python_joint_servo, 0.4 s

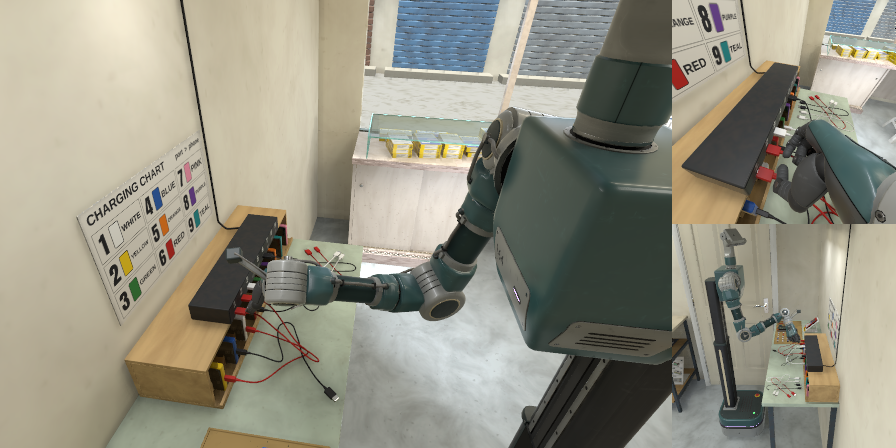R joints 9 8 -22 105 -33 -100 117, 518 -180 140, 51 2 -86, -6 -100 -5, 3, tips 17 34 107, 18 60 108, 6 43 74, -10 40 66, -21 39 60. Torso joints 904. Base. Camera 284 386 731, 8 -84 -54, -99 -12 3
arm.servo_j([0.157, 0.135, -0.391, 1.838, -0.583, -1.740, 2.049])
arm.gripper.move(0.003)
arm.move_thumb(0.017, 0.034, 0.107)
arm.move_index(0.018, 0.060, 0.108)
arm.move_middle(0.006, 0.043, 0.074)
arm.move_ring(-0.010, 0.040, 0.066)
arm.move_little(-0.021, 0.039, 0.060)
torso.move(0.904)
base.move(0.000, 0.000, 0.000)

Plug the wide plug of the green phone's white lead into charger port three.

arm.servo_j([0.165, 0.105, -0.428, 1.781, -0.608, -1.726, 2.095])
arm.gripper.move(0.002)
arm.move_thumb(0.017, 0.035, 0.106)
arm.move_ring(-0.010, 0.040, 0.065)
arm.move_little(-0.021, 0.039, 0.059)
